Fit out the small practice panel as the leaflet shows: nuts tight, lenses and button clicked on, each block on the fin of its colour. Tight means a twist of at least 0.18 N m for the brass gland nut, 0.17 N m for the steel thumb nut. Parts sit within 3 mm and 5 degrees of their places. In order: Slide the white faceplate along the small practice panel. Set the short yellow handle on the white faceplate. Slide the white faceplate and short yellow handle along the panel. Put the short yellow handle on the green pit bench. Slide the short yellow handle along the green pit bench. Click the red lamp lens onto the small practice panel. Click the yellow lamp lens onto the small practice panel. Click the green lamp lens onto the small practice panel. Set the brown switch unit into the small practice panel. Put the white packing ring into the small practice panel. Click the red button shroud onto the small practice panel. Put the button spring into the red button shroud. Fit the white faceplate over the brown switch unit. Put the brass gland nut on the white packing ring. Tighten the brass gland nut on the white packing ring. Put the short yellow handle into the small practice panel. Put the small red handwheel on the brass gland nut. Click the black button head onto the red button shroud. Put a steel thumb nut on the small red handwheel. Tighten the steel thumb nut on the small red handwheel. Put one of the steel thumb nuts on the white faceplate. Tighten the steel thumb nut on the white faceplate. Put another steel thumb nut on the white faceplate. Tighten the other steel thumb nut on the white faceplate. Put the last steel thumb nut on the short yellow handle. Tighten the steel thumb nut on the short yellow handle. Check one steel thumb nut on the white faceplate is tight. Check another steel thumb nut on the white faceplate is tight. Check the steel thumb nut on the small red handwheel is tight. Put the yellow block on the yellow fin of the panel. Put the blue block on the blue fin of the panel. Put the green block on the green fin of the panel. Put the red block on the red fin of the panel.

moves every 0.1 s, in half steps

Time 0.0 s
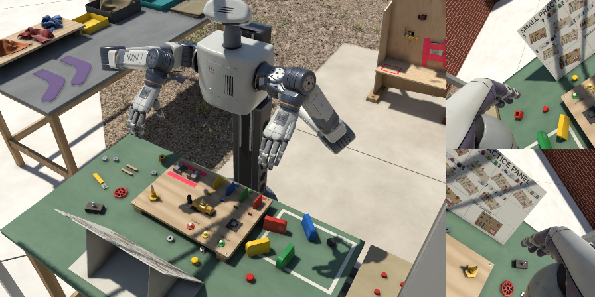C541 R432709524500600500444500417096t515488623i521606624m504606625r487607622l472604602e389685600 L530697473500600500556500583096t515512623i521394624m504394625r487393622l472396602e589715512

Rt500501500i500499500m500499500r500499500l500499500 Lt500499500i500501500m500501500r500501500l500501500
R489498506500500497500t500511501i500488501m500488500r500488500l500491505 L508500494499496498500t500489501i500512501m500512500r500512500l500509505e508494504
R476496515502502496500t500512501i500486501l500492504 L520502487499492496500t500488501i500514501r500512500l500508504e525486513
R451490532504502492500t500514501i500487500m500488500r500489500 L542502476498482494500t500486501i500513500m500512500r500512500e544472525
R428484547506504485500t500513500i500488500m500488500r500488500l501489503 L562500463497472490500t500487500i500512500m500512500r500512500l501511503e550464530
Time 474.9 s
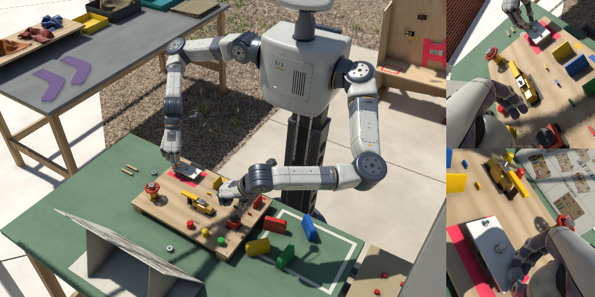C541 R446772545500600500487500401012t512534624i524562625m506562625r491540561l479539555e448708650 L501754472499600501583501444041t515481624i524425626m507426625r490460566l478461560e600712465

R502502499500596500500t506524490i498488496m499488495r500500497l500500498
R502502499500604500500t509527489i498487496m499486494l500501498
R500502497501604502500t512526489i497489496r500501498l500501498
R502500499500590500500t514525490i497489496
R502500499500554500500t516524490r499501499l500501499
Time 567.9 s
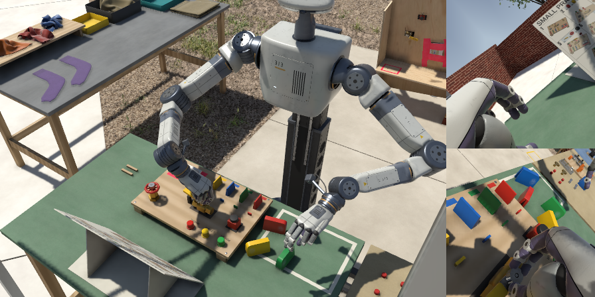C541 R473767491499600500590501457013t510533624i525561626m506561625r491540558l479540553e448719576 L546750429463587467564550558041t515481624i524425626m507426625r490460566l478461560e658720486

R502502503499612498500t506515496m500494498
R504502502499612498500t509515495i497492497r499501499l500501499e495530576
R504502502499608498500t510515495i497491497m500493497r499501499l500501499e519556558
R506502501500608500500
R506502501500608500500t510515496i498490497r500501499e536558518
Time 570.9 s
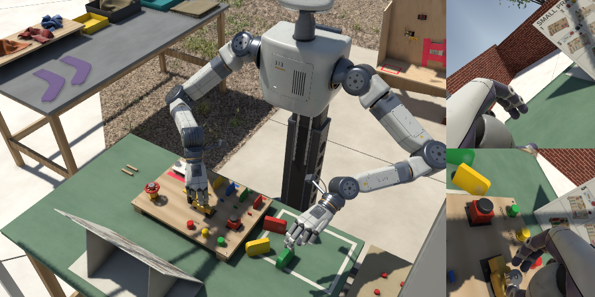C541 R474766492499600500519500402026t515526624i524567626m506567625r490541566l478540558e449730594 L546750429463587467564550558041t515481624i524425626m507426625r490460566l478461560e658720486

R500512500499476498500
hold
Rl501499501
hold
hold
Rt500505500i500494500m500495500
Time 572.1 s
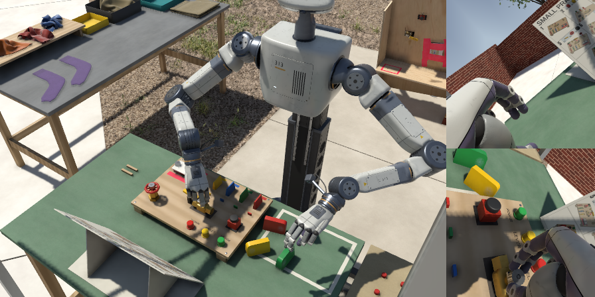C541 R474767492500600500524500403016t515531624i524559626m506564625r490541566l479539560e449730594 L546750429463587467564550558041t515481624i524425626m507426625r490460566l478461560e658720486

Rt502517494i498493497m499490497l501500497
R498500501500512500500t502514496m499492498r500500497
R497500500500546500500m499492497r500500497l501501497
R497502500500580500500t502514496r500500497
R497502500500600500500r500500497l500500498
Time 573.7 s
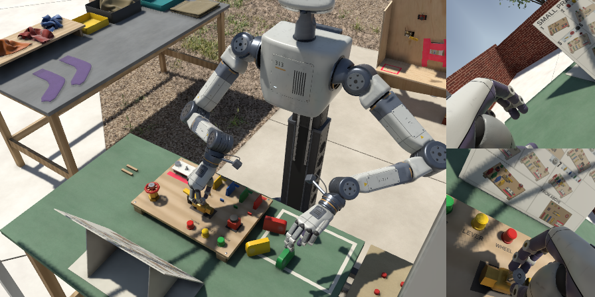C541 R474767491499600500428499431015t510532624i525559625m507565626r490541556l478541551e464743584 L546750429463587467564550558041t515481624i524425626m507426625r490460566l478461560e658720486

R494492502t500496500i500505500m500504500
R497492502502472499500t500496500m500504500e473482518
R501496502502434499500m500501500e452470539
R500498500500408500500t500499500
R501500502499398498500
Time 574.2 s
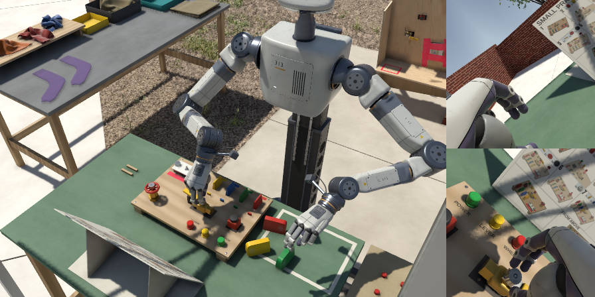C541 R473766492499600501464500407023t510528624i525563625m506567626r491541556l478541551e457738589 L546750429463587467564550558041t515481624i524425626m507426625r490460566l478461560e658720486

R500498500500396497500
R498498501500398497500
R499500498498424497500
R500508500496462498500
hold
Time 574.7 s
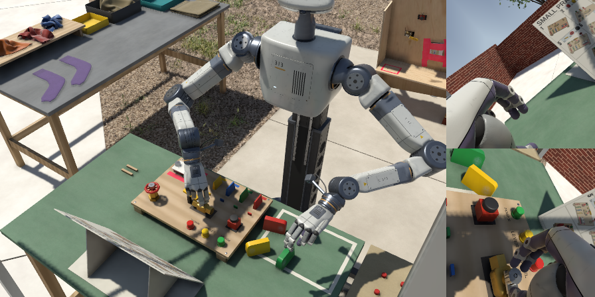C541 R473766492499600500523500403023t510527624i525564625m506567626r491541556l478541551e448729594 L546750429463587467564550558041t515481624i524425626m507426625r490460566l478461560e658720486

R501510502
hold
hold
Rt505504501i498500500m500494500r499499510l500498508
hold
Rt505505501m500494500
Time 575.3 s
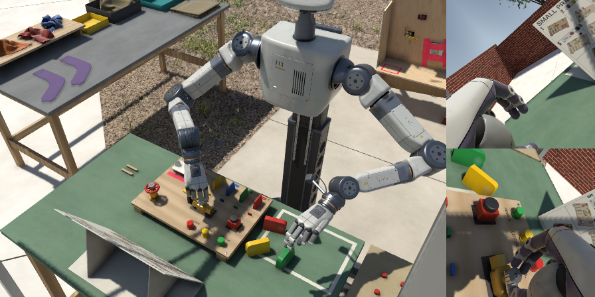C541 R473766492499600500523500403021t511528625i524565626m506563626r490540565l478539558e448729594 L546750429463587467564550558041t515481624i524425626m507426625r490460566l478461560e658720486

Rt504506500m500499499
Rt504507500
Rt504509499
R502512499500498497500
Rt503510499
Rt503509499
hold
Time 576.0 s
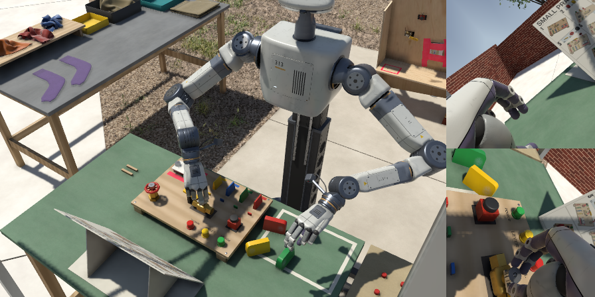C541 R473766492499600500523500403017t513532626i524565626m506563625r490540566l478539559e448729594 L546750429463587467564550558041t515481624i524425626m507426625r490460566l478461560e658720486

Rt502510499
Rt502509497i499495499m500497499r500500499l501500500
Rt503519493i499490497m499492497r500500497l501500498
Rt504528487i498485495m499487494
R503508498500512500500t504529487i498485495m499487494r500500497l501500497
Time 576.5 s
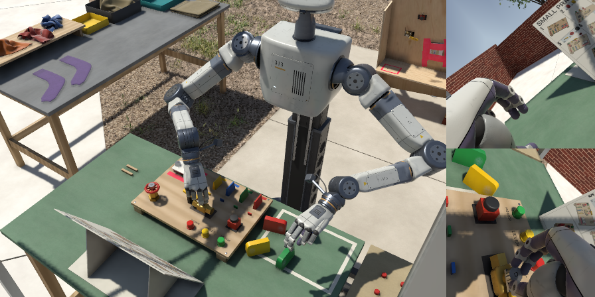C541 R473767492500600500523500403012t514536625i524564625m506562624r490540564l479539558e448729594 L546750429463587467564550558041t515481624i524425626m507426625r490460566l478461560e658720486

R503508498500546500500m500488495r500500497
R505510496502580499500r500500497l501500498
R505510496500598497500r500500497l500500498
R502510496500602500500t509528488r500500497l500500498
R502510496501602502500t513528488i497489496m499486494l500500498
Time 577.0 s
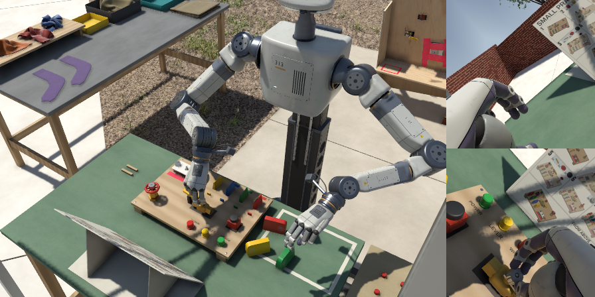C541 R474767492501600500463500407008t506538623i525561625m507562625r490540560l479539554e455737591 L546750429463587467564550558041t515481624i524425626m507426625r490460566l478461560e658720486

R502508496501594502500t515527489r500501497l500501498
R500508497500558500500t519526489
Rt515525490m499489495l500501499
hold
Ri498488496m500493497r500501499l500501499
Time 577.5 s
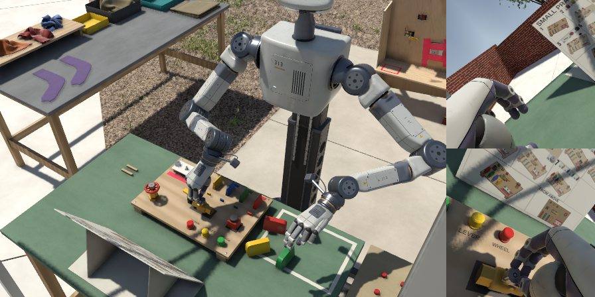C541 R473767492500600499427500431000t504545620i524562625m505557623r490541557l478541552e463743584 L545750429463587467565550558041t515481624i524425626m507426625r490460566l478461560e658720486

hold
R506506495t513514495i498491497m500496498r500501501l500500501
R506504495t510497500i499500499m500504500r500500503l500500503
R506496495t509481504i500508501m500513502r500499508l501498506
R506486495t510477504i500509501m501514502l500499504
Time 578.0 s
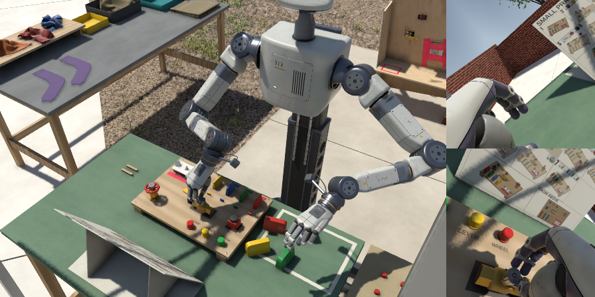C541 R473766492500600500427500431014t507537622i524566625m506565624r490540562l479540556e463742584 L545750429463587467564550558041t515481624i524425626m507426625r490460566l478461560e658720486

R493482508500494500500t509477504i500509501m501511502r500500504
R469488526500490500500t507487501i500504500m500504501r500500502l500500502e468484534
R450492540500486500500t502497500r500500502e458478557
R444494545500486500500t500502500
R460506533500490500500l500500501
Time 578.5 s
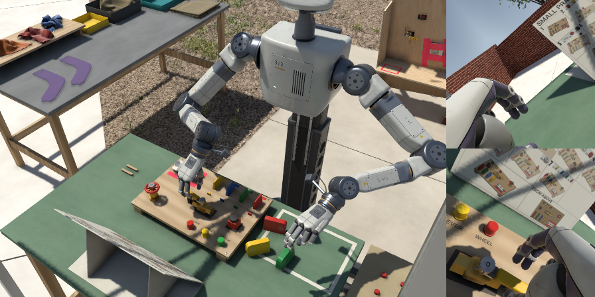C541 R464764499500600500434500425036t515521624i524572625m506572626r490540566l478540558e457739592 L545750429463587467564550558041t515481624i524425626m507426625r490460566l478461560e658720486

R484526515
R500532500
R502528499l501499501
R500516500
hold
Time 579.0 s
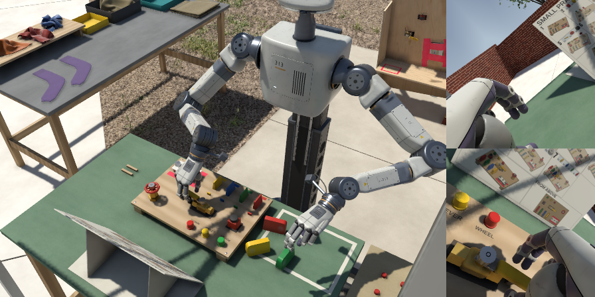C541 R463770500500600500435500424035t515522624i524572625m506572626r490540566l479539560e456740597 L546750429463587467564550558041t515481624i524425626m507426625r490460566l478461560e658720486

hold
R500500500
hold
Rt500505500i500495500m500494500
hold
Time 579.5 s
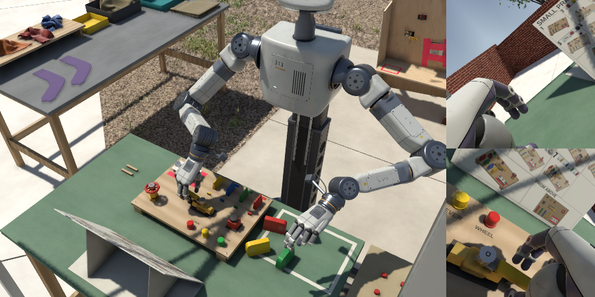C541 R463770500500600500434500424029t515524625i524569625m506569626r490540566l479539560e456740597 L546750429463587467564550558041t515481624i524425626m507426625r490460566l478461560e658720486

Rt500505500i500495500m500494500
Rt500505500i500495500m500494500
Rt500504500i500495500m500494500
Rt500504500i500495500m500499499
Rt500504500i500495500
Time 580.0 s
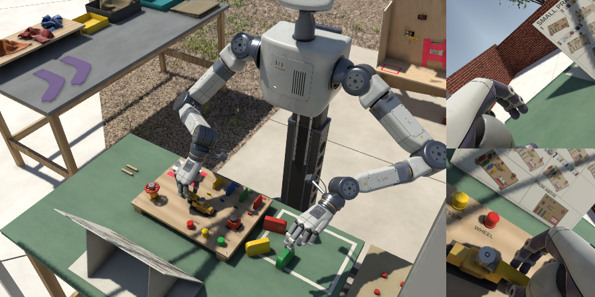C541 R463770500500600500434500424018t515530625i524562626m506564626r490540566l479539560e456740597 L546750429463587467564550558041t515481624i524425626m507426625r490460566l478461560e658720486

Rt500500499i500495500
R499500498500496500500t500502499i499499499m500498499
R495502494500484500500t500506498i499497498m500496499r500500498l500500498
R494502492500478500500t501510498i499496498m500495499r500500497
R495500494499484498500l501500497
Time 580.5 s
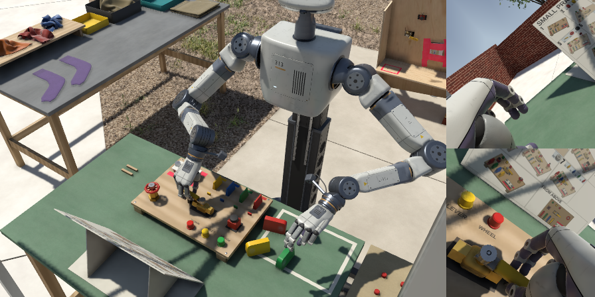C541 R463770500500600500442500418015t516530624i524560625m506560624r490540564l479539558e455739598 L546750429463587467564550558041t515481624i524425626m507426625r490460566l478461560e658720486

Rr500500497
R495500496500498500500r500500497l501501497
Rt500510497m500500499
Ri500498500m500501500r500500497l500500498
Rt499509498m500500501l500500498
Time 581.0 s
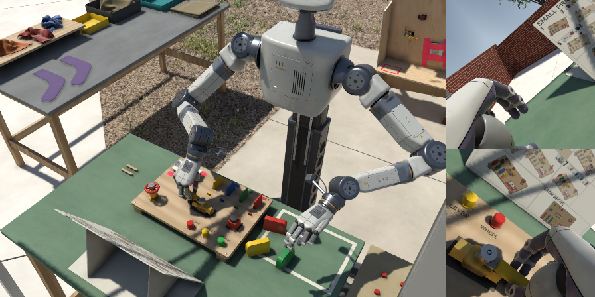C541 R463770500500600501444501417015t516530624i524560625m506560624r491540560l479539554e455738598 L546750429463587467564550558041t515481624i524425626m507426625r490460566l478461560e658720486

Rt500504499i500499499m500500501r500500499l500500499
Rt500499501i500500499r500500502l500500501
Rt500497500i500503500m500502500r500500502
Rt500496500i500505501m500505500
Rt499493499i500510501m500509500r500500502l500500502
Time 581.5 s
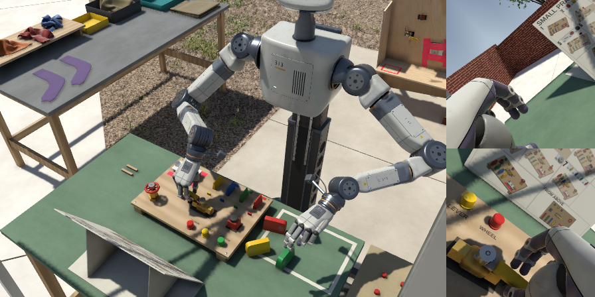C541 R462770499500600500444500417024t516525625i524564625m506563625r491540561l479539555e455738598 L546750429463587467564550558041t515481624i524425626m507426625r490460566l478461560e658720486

Rm500509500l500500503
Rt499497500r500500502
Rt500501500i500502500m500503501r499500502
Rt500502500i500501500r499500502l500500502
Rr500500502
R500494500
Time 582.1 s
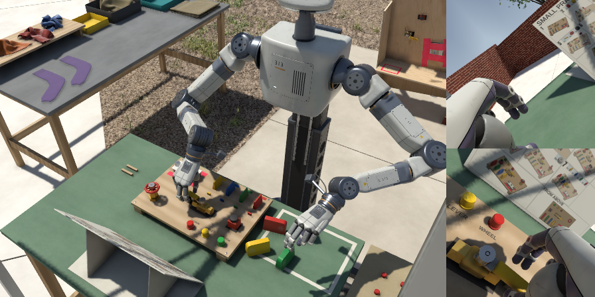C541 R462770499500600500444500417034t515522625i524571626m506571626r490540565l478539559e455738598 L546750429463587467564550558041t515481624i524425626m507426625r490460566l478461560e658720486

R502484499r500500501
R531476479
R574478452
R577486452
R542492473
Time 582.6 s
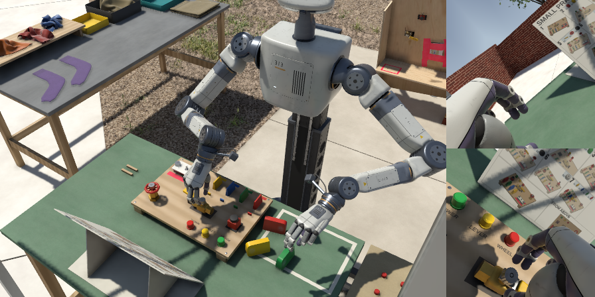C541 R474765492500600500444500417034t515522625i524571626m506571626r490540566l478539559e459740588 L546751429463587467564550558041t515481624i524425626m507426625r490460566l478461560e658720486

hold
R497500502
hold
hold
hold
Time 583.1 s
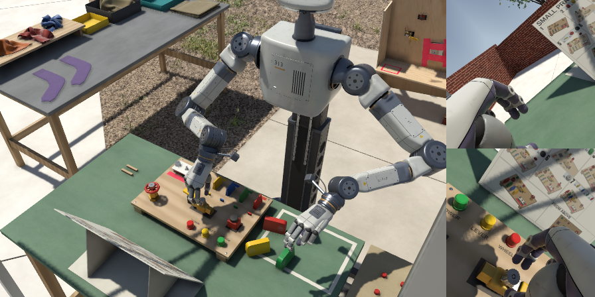C541 R474765492500600500444500417034t515522625i524571626m506571626r490540566l478539559e459740587 L546750429463587467564550558041t515481624i524425626m507426625r490460566l478461560e658720486

R502500499
R502500499
hold
hold
hold
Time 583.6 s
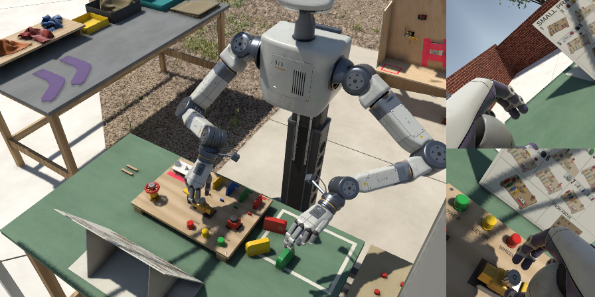C541 R474765492500600500444500417034t515522625i524571626m506571626r490540566l478539559e460740587 L546750429463587467564550558041t515481624i524425626m507426625r490460566l478461560e658720486

R499498498
R499494498
R500484500
R498478504e489488496
R479486516500506500500
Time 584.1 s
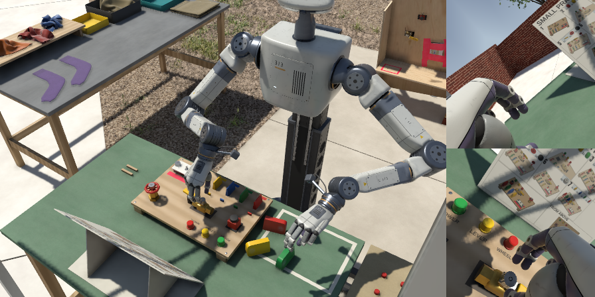C541 R473762492500600500444500417034t515522625i524571626m506571626r490540566l478539559e459739586 L546750429463587467564550558041t515481624i524425626m507426625r490460566l478461560e658720486

R459502531500512500500
R446512541500516500500
R449516542500514500500
R465522527500510500500
R487532512
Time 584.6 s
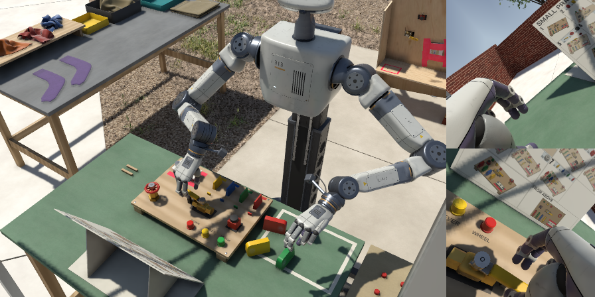C541 R463766500500600500435500424034t515522625i524571626m506571626r490540566l478539559e455738595 L546750429463587467564550558041t515481624i524425626m507426625r490460566l478461560e658720486

R498530501
R501526502
hold
hold
R500500500
hold
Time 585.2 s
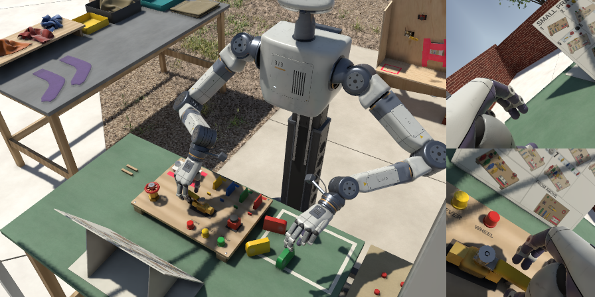C541 R463770500500600500435500424034t515522625i524571626m506571626r490540566l478539559e456740597 L546750429463587467564550558041t515481624i524425626m507426625r490460566l478461560e658720486

hold
Rt500505500i500494500m500495500
hold
Rt500505500i500494500m500494500
Rt500505500i500494500m500494500
Rt499505500i500494500m500494500
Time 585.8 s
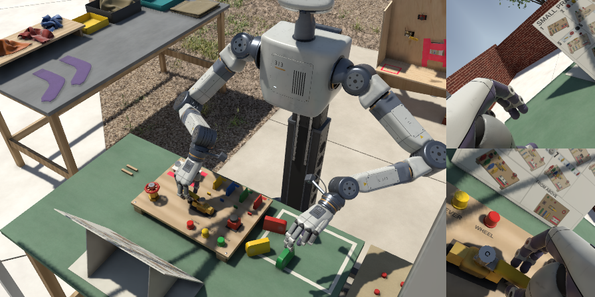C541 R463770500500600500435500424021t516528625i524564626m506565626r490540566l478539559e456740597 L546750429463587467564550558041t515481624i524425626m507426625r490460566l478461560e658720486

Rt499504500i500494500m500499500
Rt499500500i500494500m500500499
Rt500504499i499498499m500496499
Rt501508498i499496498m500494498r500501498l501500498
Rt501510497m500494498r500500497
